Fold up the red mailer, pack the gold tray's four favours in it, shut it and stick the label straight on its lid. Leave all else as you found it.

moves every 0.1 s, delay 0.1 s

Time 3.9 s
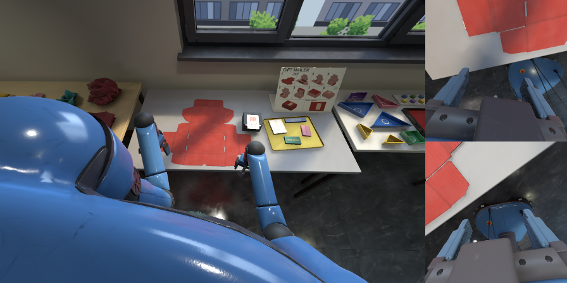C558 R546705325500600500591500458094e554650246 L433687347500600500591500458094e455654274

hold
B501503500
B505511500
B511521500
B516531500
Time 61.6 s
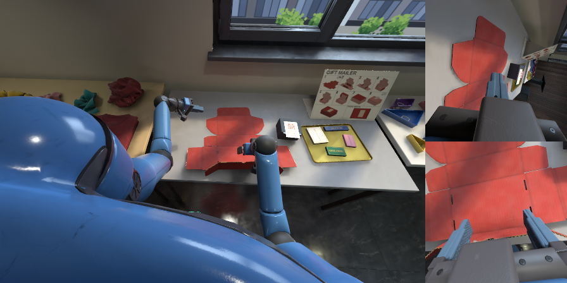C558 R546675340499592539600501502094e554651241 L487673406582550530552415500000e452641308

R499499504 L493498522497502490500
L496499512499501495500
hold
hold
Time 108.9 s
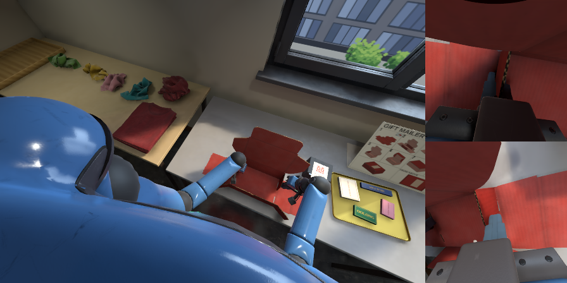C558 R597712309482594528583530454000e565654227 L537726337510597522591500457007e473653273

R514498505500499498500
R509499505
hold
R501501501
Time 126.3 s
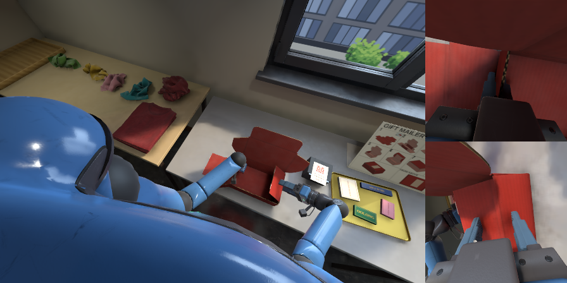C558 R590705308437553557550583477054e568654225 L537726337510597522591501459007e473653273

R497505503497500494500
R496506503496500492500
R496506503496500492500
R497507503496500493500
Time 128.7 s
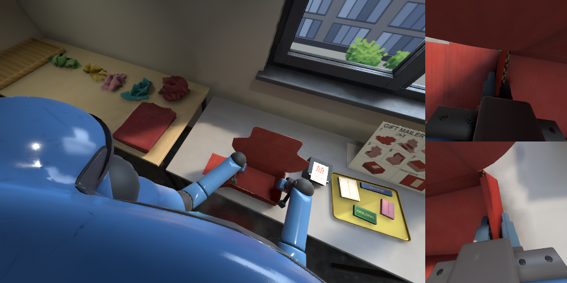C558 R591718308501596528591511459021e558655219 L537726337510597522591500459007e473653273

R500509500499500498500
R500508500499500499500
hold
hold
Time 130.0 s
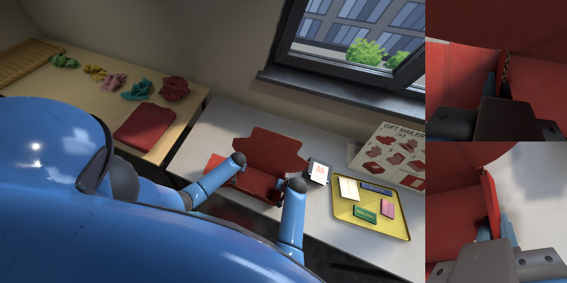C558 R591719307509596525591503459017e558655218 L537726337510597522591500458007e473653273

R501501501498500498492
R501501501499500499492
hold
hold
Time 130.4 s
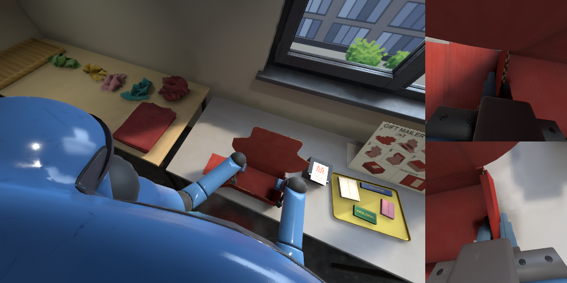C558 R591719307510596524591501459016e558655218 L537726337510597522591500458007e472653273

hold
hold
R501501501499500499514
R501501501499500499509
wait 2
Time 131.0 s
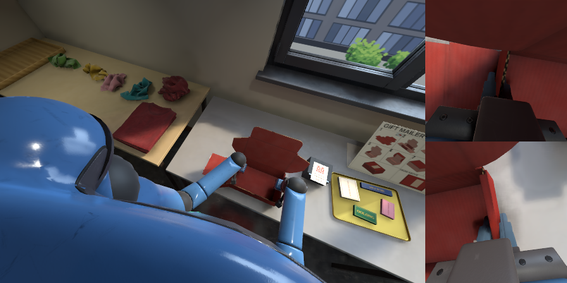C558 R591719307510596525591501459016e558655218 L537726337510597522591500458007e473653273

hold
R501501501499500499500
R501502501
R501504501
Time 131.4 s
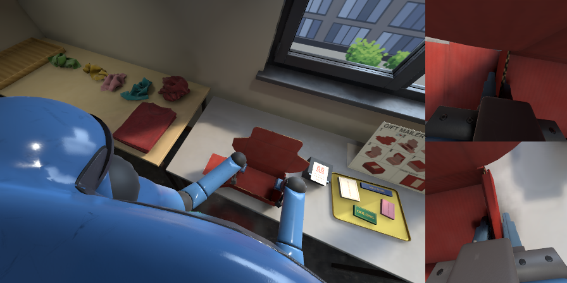C558 R591719307511597524591500459025e558655219 L537726337510597522591500458007e473653273

R501506501
R501507501
R502507501
R502507501
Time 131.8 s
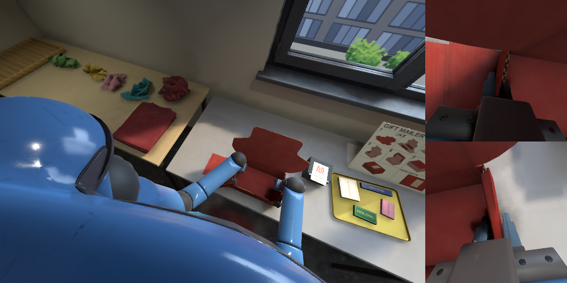C558 R591721307511597524591500459025e558655219 L537726337510597522591500458007e473653273

R501507501
R500507501
R501505501
hold
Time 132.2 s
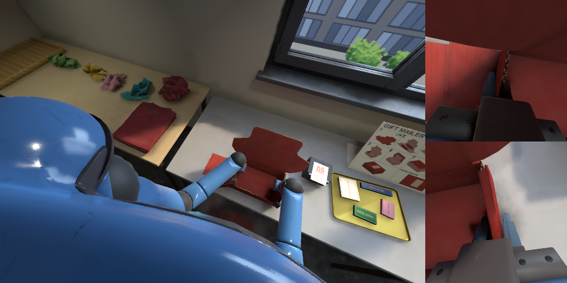C558 R591724307511597524591500459025e559655219 L537726337510597522591500458007e473653273

hold
R501501501500500500475
hold
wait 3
R500502501
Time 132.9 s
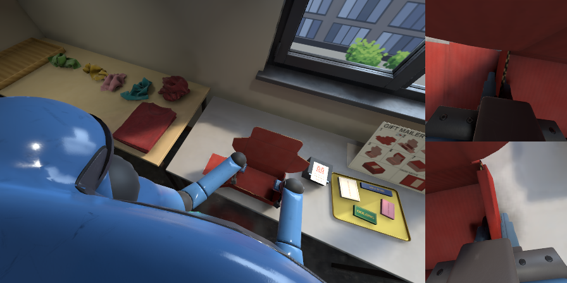C558 R592724307510597524591501459014e559655219 L537726337510597522591501458007e473653273

hold
hold
R499503502
R499505502
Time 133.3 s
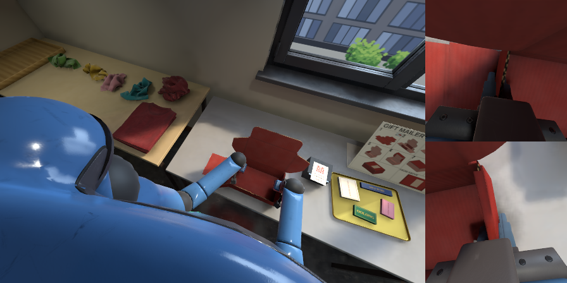C558 R592724307511597524591500459013e558655219 L537726337510597522591501458007e473653273

R499507502
R499508502
R499509502
R499510501
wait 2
R499510502500500500506
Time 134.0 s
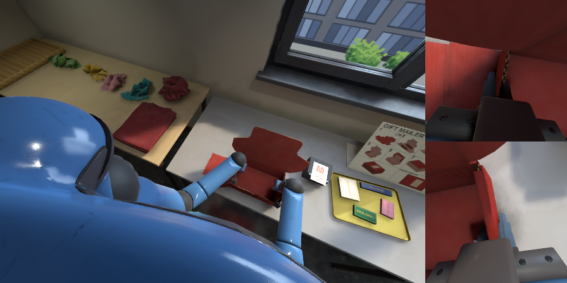C558 R592724307511597524591500459013e559655220 L537726338510597522591500458007e473653274

hold
R499511502
hold
R499512501
R499510501499501500506
hold
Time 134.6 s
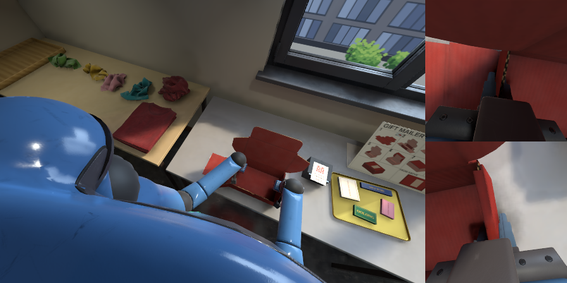C558 R592725307511596524591500459014e559655220 L537726338510597522591500458007e473653273

hold
hold
R499506502501500500500
R499505502502500499500
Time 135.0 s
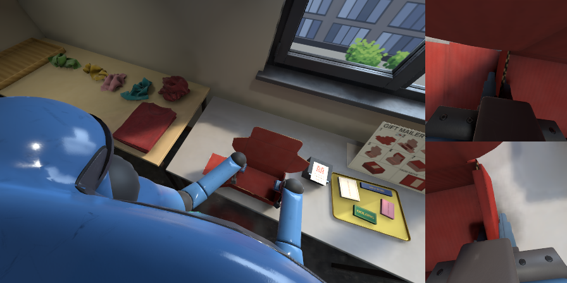C558 R592725307511596524591500459014e559655220 L537726338510597522591500458007e473653273

R499503502504500498500
R498502502505500498500
R498501503506500498500
R499500503506500497500
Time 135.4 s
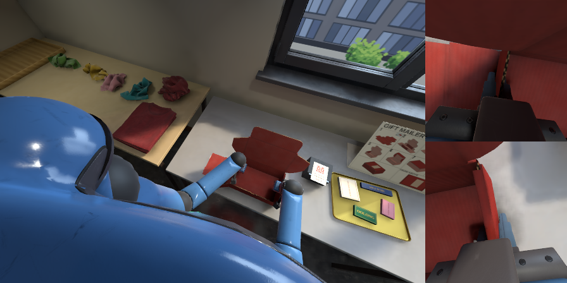C558 R592725307512596527591500459014e558655217 L537726337510597522591501458007e472653273

R499499503507500497500
R499499503507500497500
R499499502507500497500
R499500503507499497500
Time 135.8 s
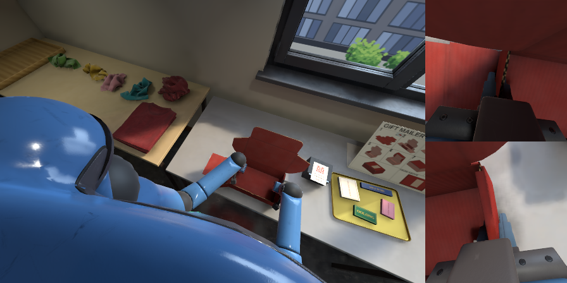C558 R592724308515594532591499458014e557655215 L537726337510597522591501458007e472653273

R498503503507499497500
R498506502506499498500
R498510502
R498513502
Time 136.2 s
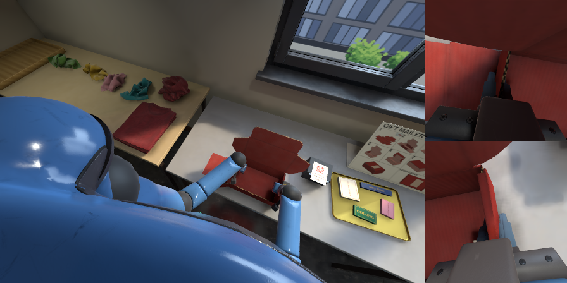C558 R592724308517591537591500458014e556655213 L537726337510597522591501458007e473653273

R498514502
hold
hold
R498514501503500499515
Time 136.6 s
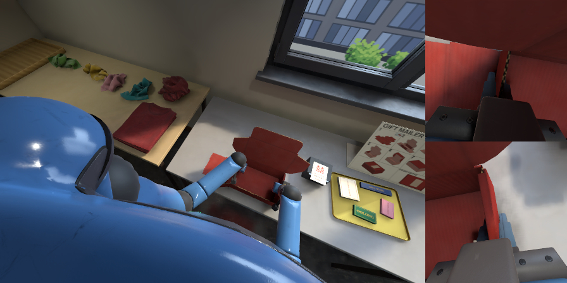C558 R593724309517591538591500458014e557655214 L537726338510597522591501458007e473653274

R498514501503500499512
hold
hold
R499514501502500498500
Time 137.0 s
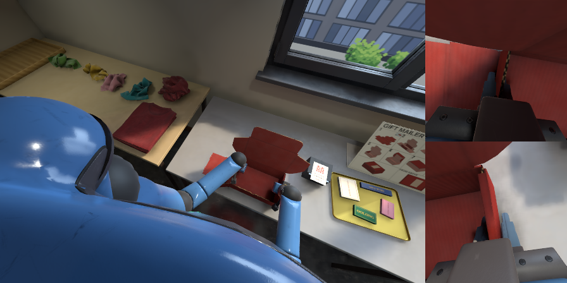C558 R593724309517591538591501459029e556655214 L537726338510597522591501458007e473653274

hold
R499512501
R499506501501501499500
R499502501499501500500
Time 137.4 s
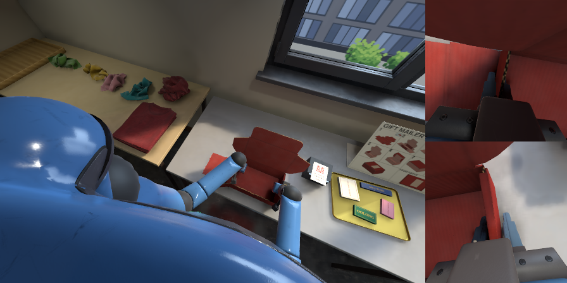C558 R593724309516591538591500459026e557655214 L537726338510597522591501458007e473653274

R499501501498501500500
R500500501497501500500
R500501500495500501500
R500501501494500502500
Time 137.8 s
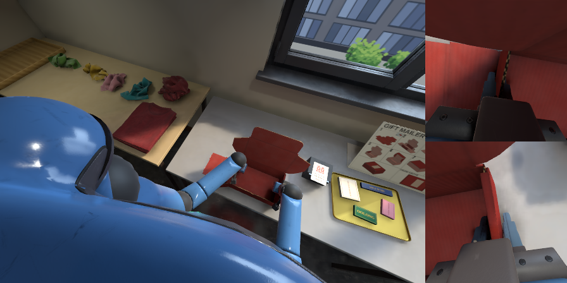C558 R592723308515593533591500459026e557655215 L537726337510597522591500458007e473653273

R500501501494500502500
R500501500495500502500
hold
hold
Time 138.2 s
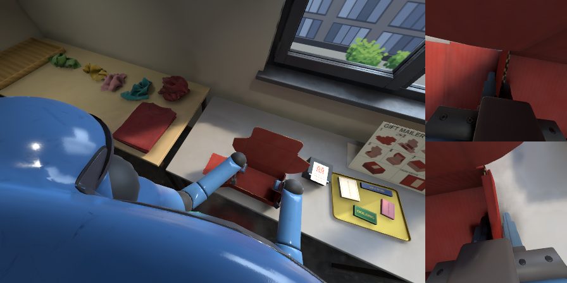C558 R591723308512596526591499459026e558655218 L537726337510597522591500458007e472653273

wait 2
R501501501
R502502502
hold
R501502501
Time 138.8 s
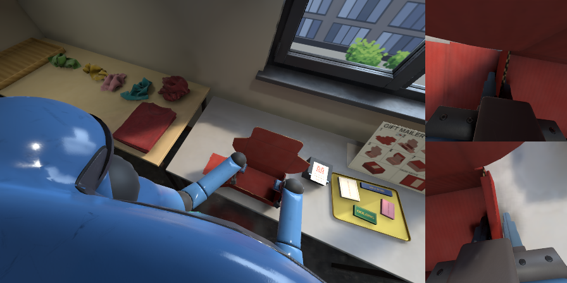C558 R592724308512596525591500459026e558655219 L537726337510597522591501458007e473653273

hold
hold
R501501501500500500494
R502501501500500500474
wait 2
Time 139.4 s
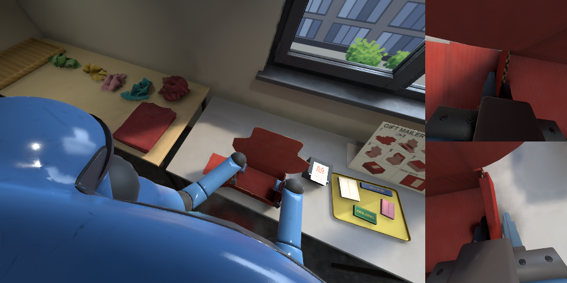C558 R592724308512596525591500459026e558655219 L537726337510597522591501458007e473653273

hold
hold
R500503502
R501505502
R501507502
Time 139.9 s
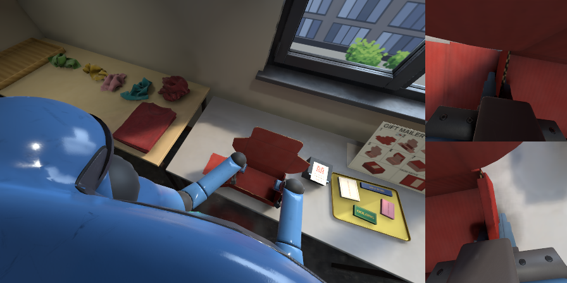C558 R592724308512596525591500459013e559655220 L537726337510597522591501458007e473653273

R501509502
hold
hold
L498510500501499501521
hold
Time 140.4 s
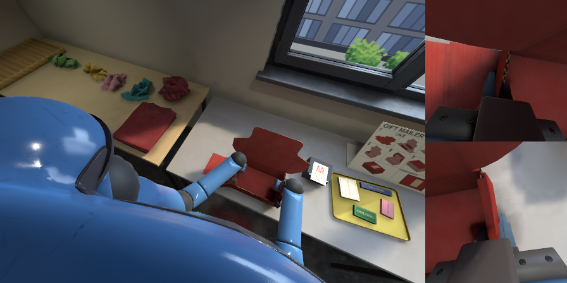C558 R593724308512596525591500459013e559655220 L537726338510597522591500458007e473653274

hold
hold
hold
hold
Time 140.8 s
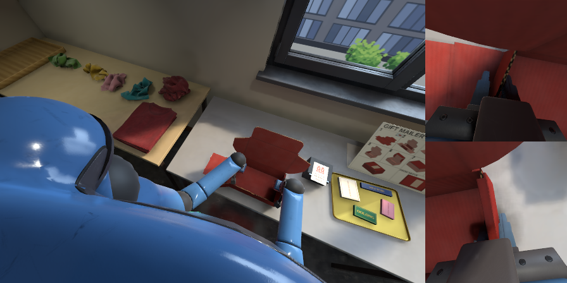C558 R593724308512596525591499459013e560655220 L537726338509597524591502459025e473653273

L503505497
L502496495
L500486495
L499477497
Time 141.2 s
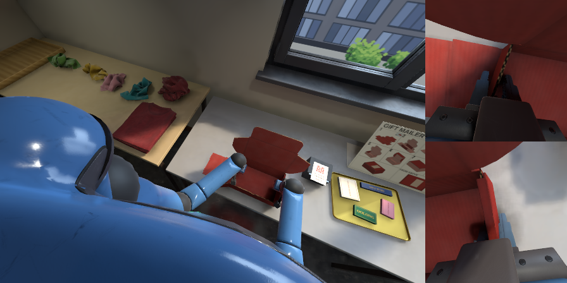C558 R592724308512596526591500459013e559655219 L536722336509597523591502459028e471654271

R501509501 L498474496
L498472497
L498471497
L496473496
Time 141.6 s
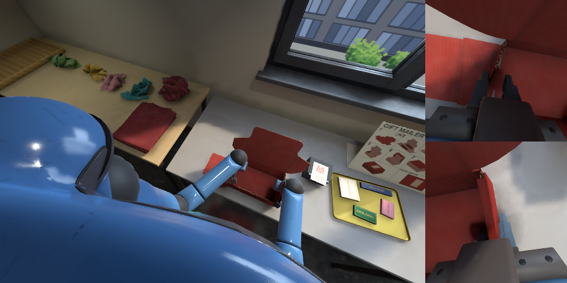C558 R593724308512596525591500459013e559655219 L535709334509597524591501459028e469654269

L492478492500500500500
L488485487
L483490481501500499500
L478493476502501498500
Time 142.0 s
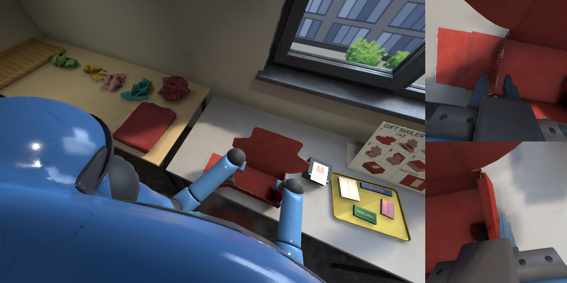C558 R593724308512596525591500459013e559655219 L530702329510597524591501459028e465655266

L476496475502501498490
L476500477502500499500
L476504479501500500481
L475506480501500501500
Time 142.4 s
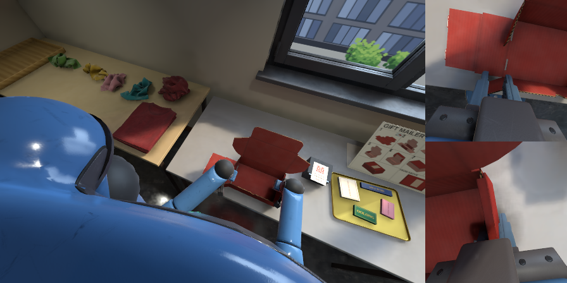C558 R593724308512596525591499459013e559655220 L519700317512595527591500458027e451654255

L478508479501500501479
L484510476502500502500
L490513474503500503500
L496516473505500504500
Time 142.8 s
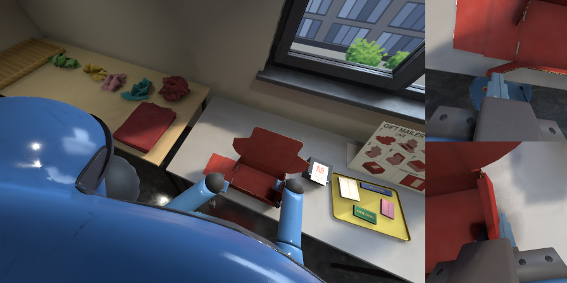C558 R593724308512596525591499459013e559655220 L510704305510595531591504458000e435650248

L501518476505500505500
L503519483504500504500
L503520492502500502500
L503522501500500501500
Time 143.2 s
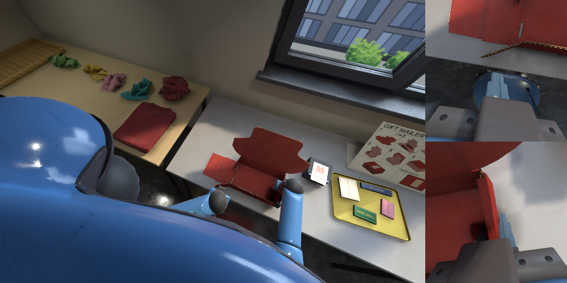C558 R593724308512596525591499459013e559655219 L510711297505593537590512459000e431650253

L504523509
L504524514
L503519512
L501509506
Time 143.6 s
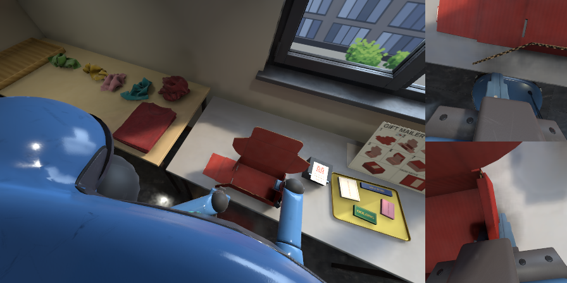C558 R593724308512596525591499459013e559655219 L511722301504593537590513459000e435651253

hold
hold
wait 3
L502500502
hold
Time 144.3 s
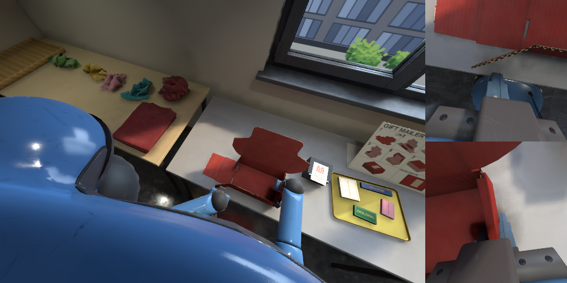C558 R593724308512596525591499459013e559655219 L511722301504593537590512459000e436651253

hold
hold
L500500506499500499500
L499500512499500497500
L499500514498500496500
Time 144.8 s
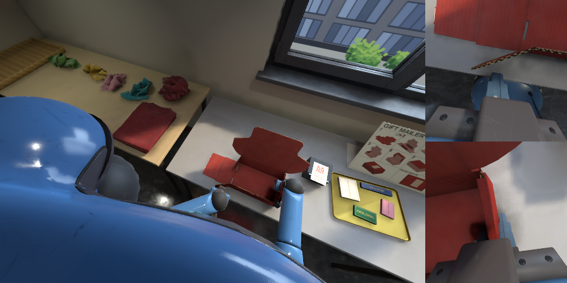C558 R593724308512596526591499459013e559655219 L511722303506593536590511458000e436651251

L500500515498500496500
L500501516498500495500
L500501516497500494500
R500509501499500501500 L501500516497500494500
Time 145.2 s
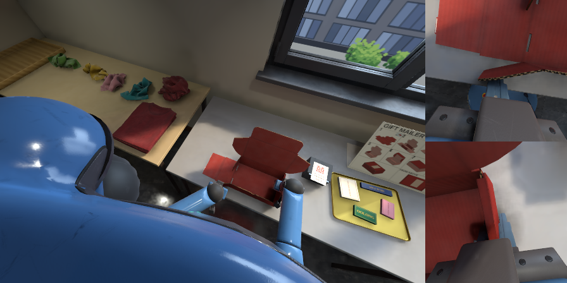C558 R593724308512596526591499459013e559655219 L511722309513593533591502458000e438651247

L503500516496500494500
L504501516495500493500
L506501516494500492500
L509501515494500492500
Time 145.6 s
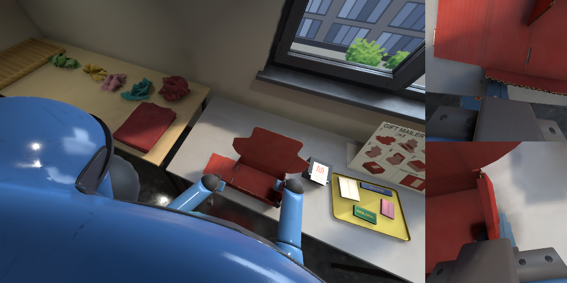C558 R593724308512596526591500459013e559655219 L511722315521594528590492458000e442652245

L513502513493501492500
L516502510492501493500
L518500508492501494500
L519500506492501496500
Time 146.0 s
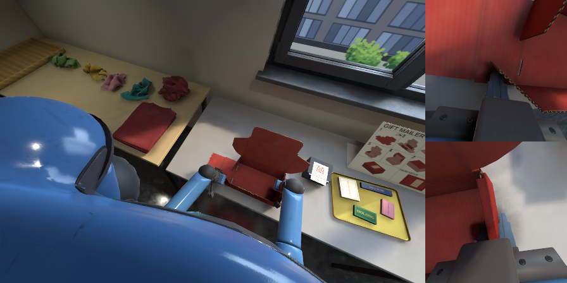C558 R593724308512596526591500459013e559655219 L516723320533593518588476459000e449653248

L519500505492502497500
L519500506491502498500
L518499508492502498500
L517499506493502499500
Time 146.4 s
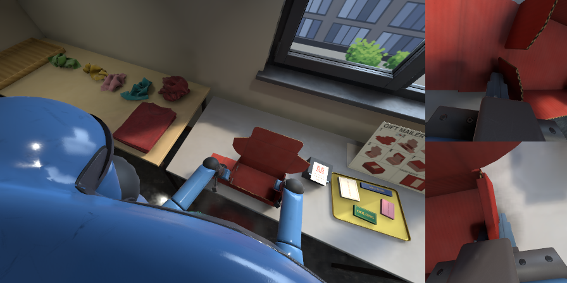C558 R593724308512596526591500458013e559655219 L524722322538592505586466461000e456655256

L516500502492503501500
L517500498492503503500
L518501496493503503500
L516502493494503503500
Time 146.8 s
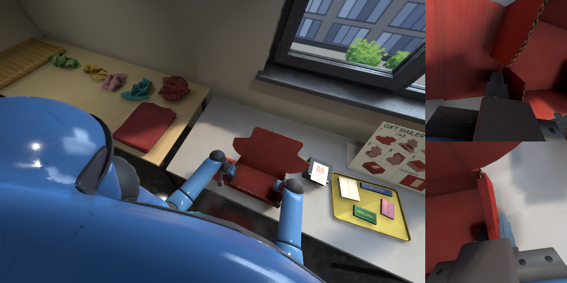C558 R593724308512596526591500458013e559655219 L532722322537593491584463461000e464655266

L513502492494503504500
L511502490495502505500
L509502489496502505500
L507502488497502505500
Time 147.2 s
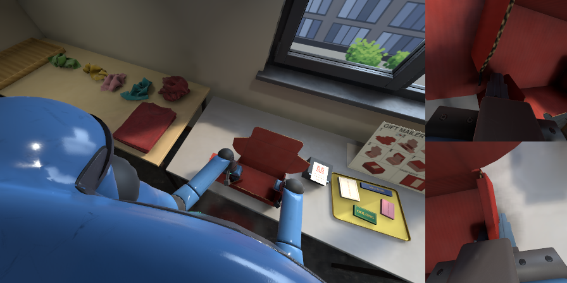C558 R593724308512596526591500458013e559655219 L537722319531594484585465461000e467654270

L506501488497501505500
L504501489498501504500
L502501491499501503500
L501500500500500500500
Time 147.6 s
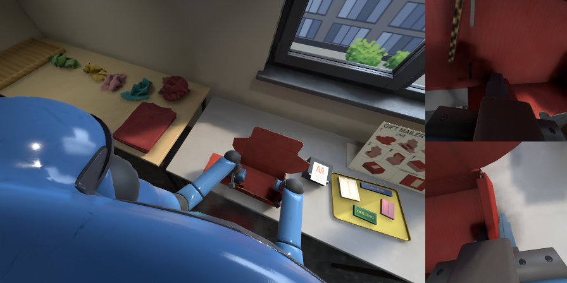C558 R593724308512596526591500458013e559655219 L539723313524595480586469460000e469654271

L500498510500499496500
L497498515501499494500
L494498516502498494500
L491498514503498494500
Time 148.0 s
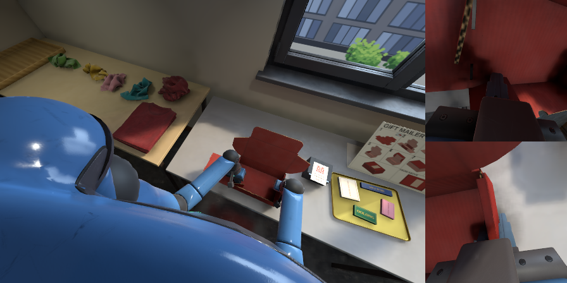C558 R593724308512596526591500458013e559655219 L538722316529594481585465460000e467654270

L490498513503498494500
L488498513504497493500
L487498512504497494500
L486498508504497495500
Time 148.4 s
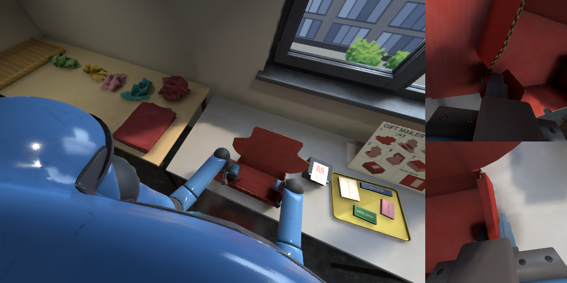C558 R593724308512596526591500458013e559655219 L534720321538591487583460462000e464655267

L486498505503498495500
L486498501502498495500
L486498498502498495500
L487499496502498496500
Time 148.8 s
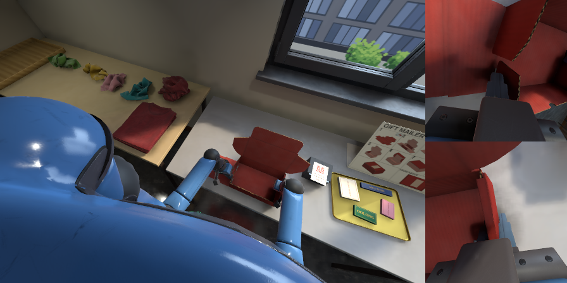C558 R593724308512596526591500458013e559655219 L527719323546588492581455463000e459655260

L489500495501499497500
L493500497
hold
L501501501
